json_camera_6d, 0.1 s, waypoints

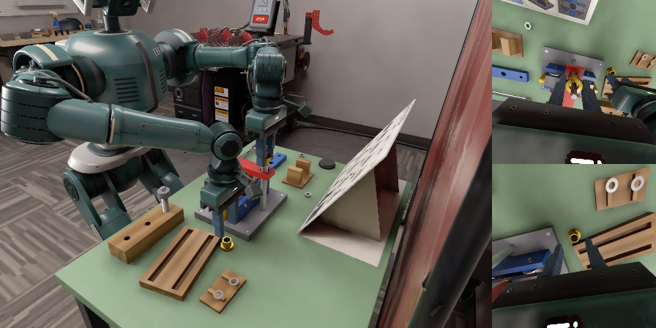R -44 137 689, -1 87 49, -54 41 -73, 42. L 46 -15 737, -1 87 49, -54 40 -74, 29. Base. Camera 522, 1 -87 -49
{"right": {"position": [-0.044, 0.137, 0.689], "rotation": [0.839, 0.275, -0.470, -0.545, 0.408, -0.733], "gripper": 0.042}, "left": {"position": [0.046, -0.015, 0.737], "rotation": [0.842, 0.271, -0.466, -0.539, 0.403, -0.740], "gripper": 0.029}, "base": [0.000, 0.000, 0.000]}

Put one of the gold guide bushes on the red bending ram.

{"right": {"position": [-0.044, 0.137, 0.688], "rotation": [0.836, 0.276, -0.475, -0.549, 0.407, -0.730], "gripper": 0.042}, "left": {"position": [0.046, -0.005, 0.743], "rotation": [0.845, 0.271, -0.460, -0.534, 0.405, -0.742], "gripper": 0.001}, "base": [0.001, 0.000, 0.000]}
